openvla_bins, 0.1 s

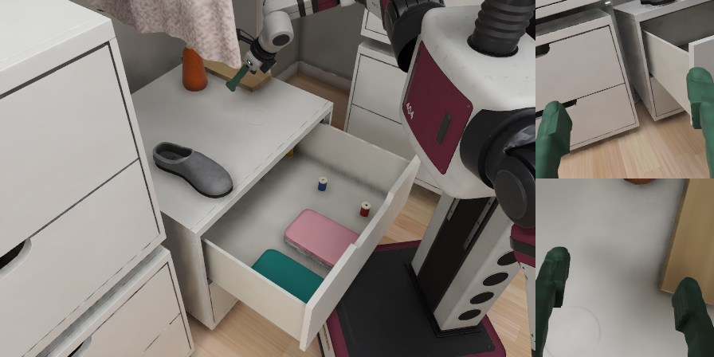R -72 -290 1258, -47 36 80, 54 -60 59, 90. L 119 393 718, -66 -50 56, 75 -49 45, 100. Camera 1020, 1 -69 -72

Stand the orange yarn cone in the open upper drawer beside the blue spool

113 118 129 130 131 133 230 128 128 128 128 128 128 255
